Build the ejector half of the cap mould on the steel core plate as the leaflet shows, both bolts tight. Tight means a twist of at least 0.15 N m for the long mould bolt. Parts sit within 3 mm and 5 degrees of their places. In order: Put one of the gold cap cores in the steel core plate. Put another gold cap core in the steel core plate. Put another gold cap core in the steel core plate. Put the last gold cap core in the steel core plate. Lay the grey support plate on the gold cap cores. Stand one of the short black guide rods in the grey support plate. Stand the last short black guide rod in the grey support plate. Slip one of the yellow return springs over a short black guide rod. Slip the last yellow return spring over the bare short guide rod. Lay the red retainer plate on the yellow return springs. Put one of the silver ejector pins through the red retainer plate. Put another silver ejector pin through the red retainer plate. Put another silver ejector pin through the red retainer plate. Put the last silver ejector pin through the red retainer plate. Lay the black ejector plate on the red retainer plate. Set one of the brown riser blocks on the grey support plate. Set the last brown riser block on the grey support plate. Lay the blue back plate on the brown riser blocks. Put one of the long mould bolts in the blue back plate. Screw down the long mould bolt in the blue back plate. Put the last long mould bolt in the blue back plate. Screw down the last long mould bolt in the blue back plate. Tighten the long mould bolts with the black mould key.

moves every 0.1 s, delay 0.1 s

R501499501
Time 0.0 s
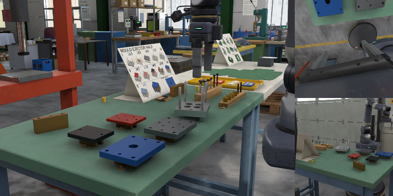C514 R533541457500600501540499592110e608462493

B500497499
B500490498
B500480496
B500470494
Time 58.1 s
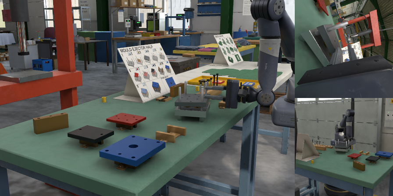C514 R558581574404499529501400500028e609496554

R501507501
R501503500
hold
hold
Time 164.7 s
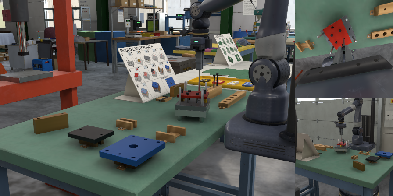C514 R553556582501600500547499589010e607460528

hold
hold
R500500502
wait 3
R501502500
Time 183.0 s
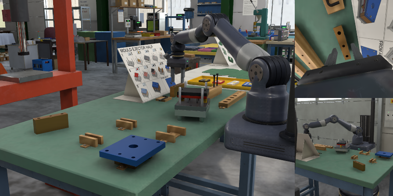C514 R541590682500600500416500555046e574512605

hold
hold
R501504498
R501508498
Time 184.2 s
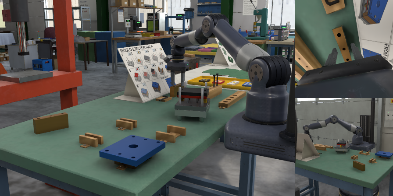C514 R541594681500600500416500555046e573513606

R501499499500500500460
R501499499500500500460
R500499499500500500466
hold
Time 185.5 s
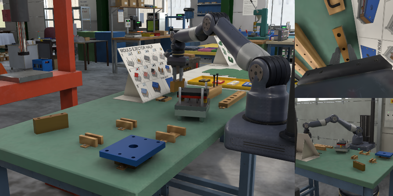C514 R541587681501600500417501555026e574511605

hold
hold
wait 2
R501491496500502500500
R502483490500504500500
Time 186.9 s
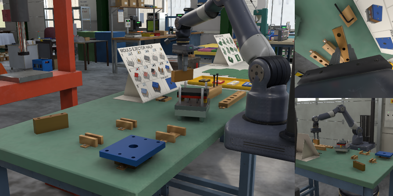C514 R544568652500600501447500585026e580480580

R508483452500520500500
R508484451500521500500
R507484450499521500500
R507485450499520500500
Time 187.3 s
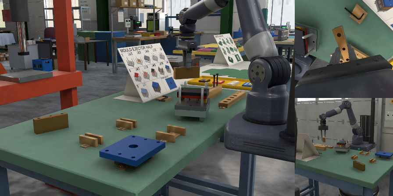C514 R547561632500600501476499597026e586469563

R507486451499520500500
R507488451499521500500
R508490451500521500500
R507493454500519500500
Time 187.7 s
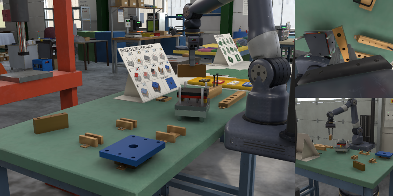C514 R549556610500600500507500600026e594462546

R505499465499515500500
R503504480499509500500
R501504492
R500500498500501500500
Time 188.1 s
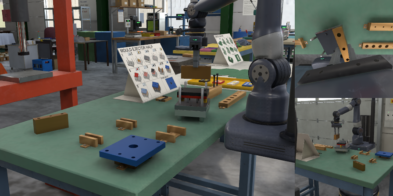C514 R551556595500600500529500596026e601461536

hold
hold
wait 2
R501499501
hold
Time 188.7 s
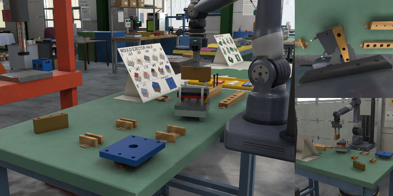C514 R551556594500600500530499595026e601461535

hold
hold
R500502500
R500504500
R500505500
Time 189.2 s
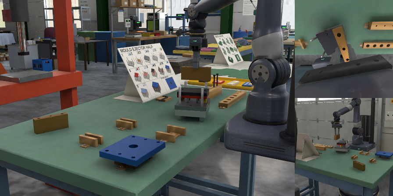C514 R551557595500600501530499595026e600461536

R500505500
R500505500
R501505501
hold
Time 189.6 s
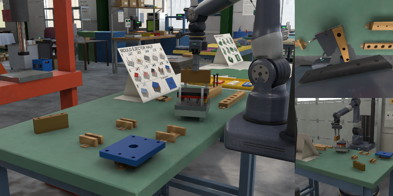C514 R551560594500600500530500596026e599461537

hold
hold
R501507501
R501516501
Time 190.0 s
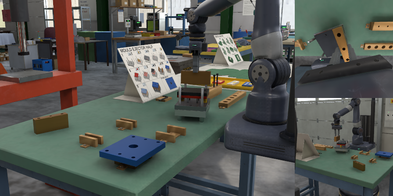C514 R551561594500600500529500596026e599461538

R501523501
R500525501
R501523501
R501518501500499500500
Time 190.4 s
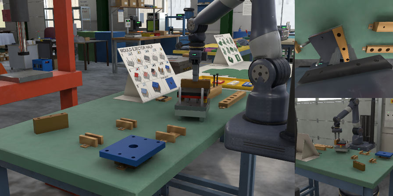C514 R551572594500600500529500596026e595462542

R501511501
R500506501
R501503501
R501500501
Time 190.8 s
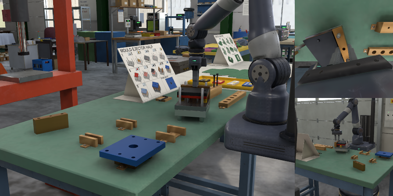C514 R551577594500600500529500596026e593463545

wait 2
R501500501501500500515
R501500501501500500512
R501500500500499500500
hold
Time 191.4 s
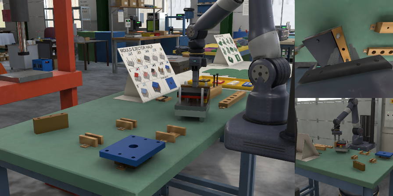C514 R551577595500600501529499596038e592463545

R500495499
R500486500
R499479499500501500500
R498476497500504499500
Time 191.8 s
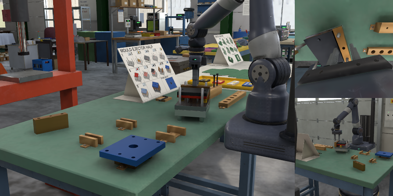C514 R551574595500600500529500596038e594462544

R489481492499510497518
R477490483497520495500
R467499475496527494500
R462503470496530493500
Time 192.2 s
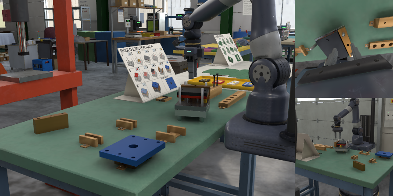C514 R545567591504600498544500590048e594462541

R458504467495531493500
R457504465494530495500
R457505466493528496500
R456505467493527497500
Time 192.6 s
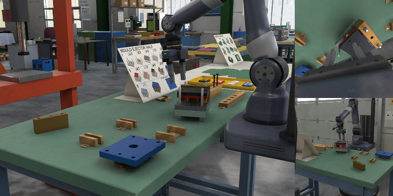C514 R528568577511599488578499562056e582465545

R455505468493526498500
R454504469493525498500
R452504471493524499500
R451504472493523500500
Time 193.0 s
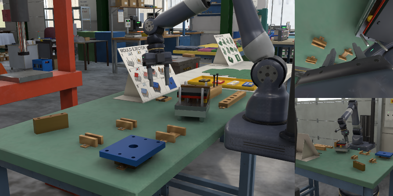C514 R507571564508597475596499527056e569470547

R450504474493523500500
R450504476494522501500
R448505477494522502500
R448504479494522502500
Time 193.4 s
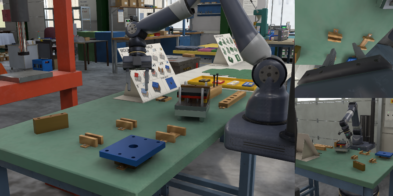C514 R486573552499594465600499494056e557476547

R446504482494522502500
R446504484494521503500
R444505486494521504500
R445505488495521504500
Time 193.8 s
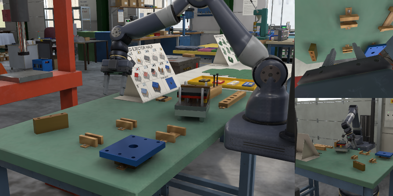C514 R463575544485591460593499463056e546485547

R445506491495521504500
R444506493495521505500
R443507496496521505500
R444507498496521505500
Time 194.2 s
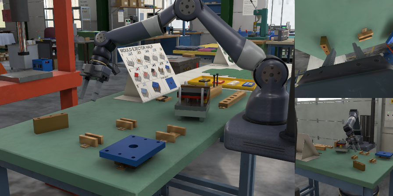C514 R438578540469587461577499436056e535496546

R444509500496521506500
R445512503497521506500
R455514504498518505500
R470514504499512504500
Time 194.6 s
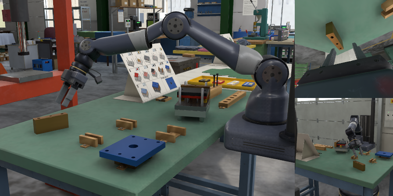C514 R415583539453582468555499416056e524513544

R485510503499506503500
R494504503
R499500503500501502500
hold
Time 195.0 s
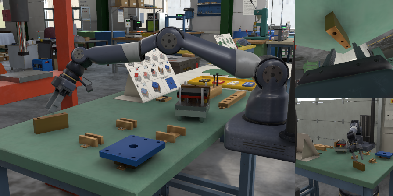C514 R406588540447580473545499411056e520524544

hold
hold
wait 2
R502498500
hold
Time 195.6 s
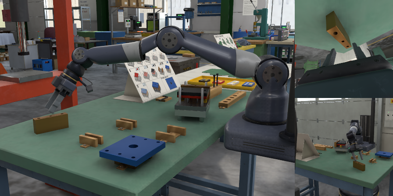C514 R406588540446580473545500411056e520523544

hold
hold
R502505500500501500500
R502511499500502500500
R502513499
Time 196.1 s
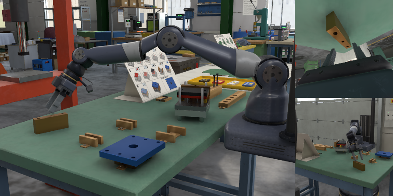C514 R406588540446580473544500410056e520522544

R501510500
R501507501
R501504501
R502502500
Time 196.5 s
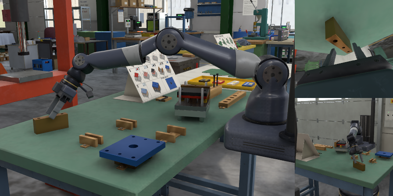C514 R406593540446580474543500410056e520524543

R502501500
hold
hold
R501498501500500500460
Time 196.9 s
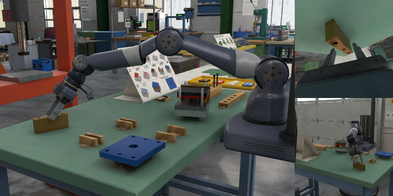C514 R406595540446580474543500410056e520524543

R501498500500500500460
R501499500500500500460
R502499500500500500460
R502499501500500500466
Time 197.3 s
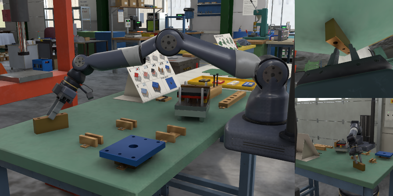C514 R406594540446580474543500410030e519525543

R501499501
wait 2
R501497500
R501494500
R501488500
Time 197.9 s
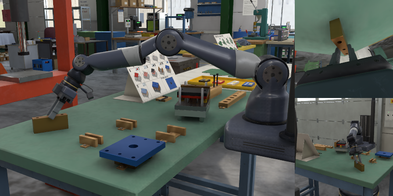C514 R406594540446580474543500410026e519525543

R501480500
R501478500
R502480501
R502486501
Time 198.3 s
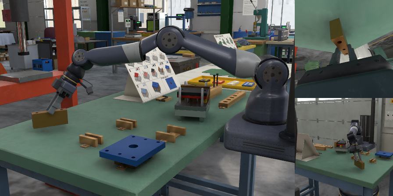C514 R406589540446580474543500410026e520522543

hold
hold
hold
R505490498500498501500
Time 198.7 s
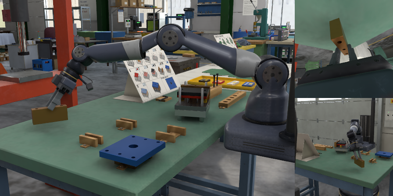C514 R406586540446580474543500410026e521521543

R512483495500494501500
R526477490500485501500
R540476485500478500500
R548477483500474500500
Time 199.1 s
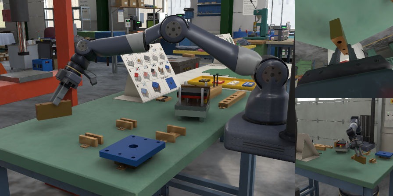C514 R413579537450580466556501417025e524514543

R552480484500473500500
R554484487500473500500
R556485490500473500500
R556486493500474499500
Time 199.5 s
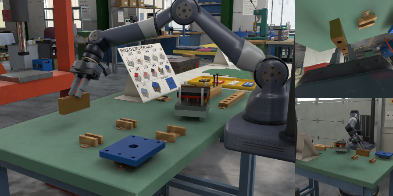C514 R435572530467580450584501446026e533498544

R556487495499474499500
R557488498499474500500
R558488501500474500500
R558488504500474499500
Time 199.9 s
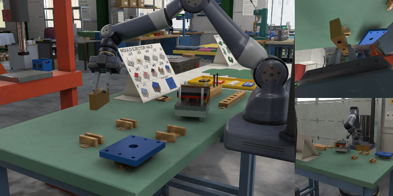C514 R458567528488580441598500480026e542488545

R558489507500474499500
R556490510500476499500
R557489512499475500500
R556490515499475500500
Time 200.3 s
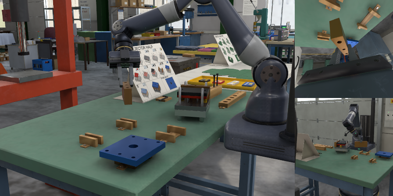C514 R482563530510580441599500517026e550481545

R555490518500475499500
R554490520500475499500
R553490523500475499500
R551491525500475499500
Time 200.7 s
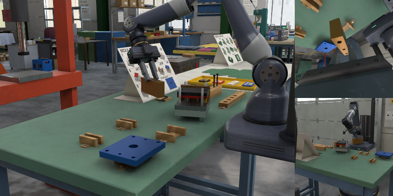C514 R505559538531580449586500552026e559475545

R550492528500474499500
R549492531500474499500
R547493533500474499500
R545494534500474499500
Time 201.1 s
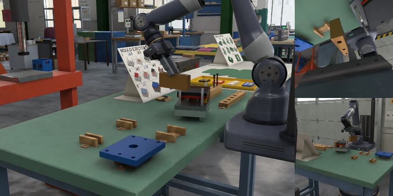C514 R526556549548580464561499579026e568470544

R541497535500475499500
R529501527500481499500
R518505518500487499500
R509504509
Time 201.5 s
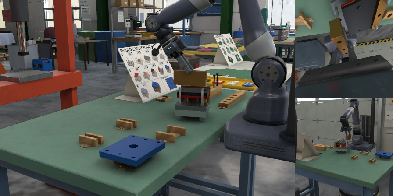C514 R541556562557580481533499594026e575467543

hold
hold
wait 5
R500501500499499499500
R500504500
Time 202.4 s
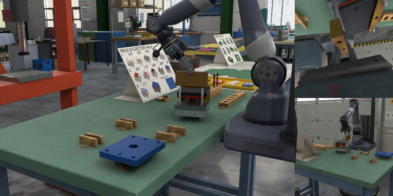C514 R542557563558579483530499595026e575467543

R500506500
R500505500
R501505500
R501505500500500499500
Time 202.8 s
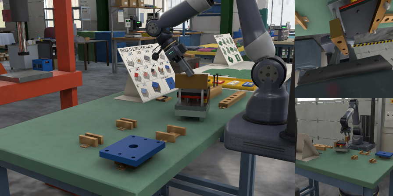C514 R542560563559579483529499596026e573467544

R501503500
hold
hold
hold
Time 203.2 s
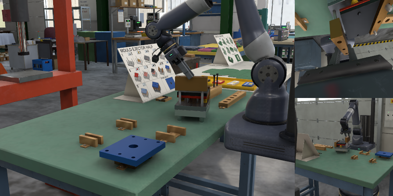C514 R542562563559579483529499596026e572468545

hold
hold
R502498500
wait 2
R502505500
R502513500
R502520500
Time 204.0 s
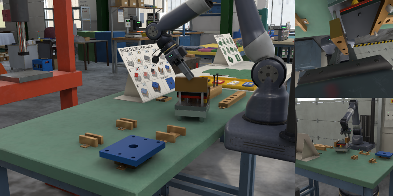C514 R542563563559579483529499596026e572468545

R503523500
R503521500
R503516501
R503511501
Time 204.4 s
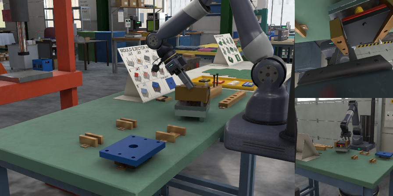C514 R542573563559579483529499596026e568470547

R503506500
hold
R502500500
hold
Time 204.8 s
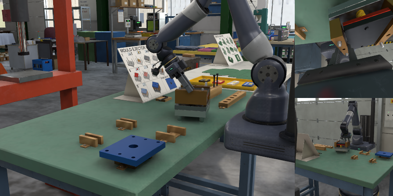C514 R542575563559579483529499596026e566471548

hold
R503500500500500499514
R503500500500500499512
hold
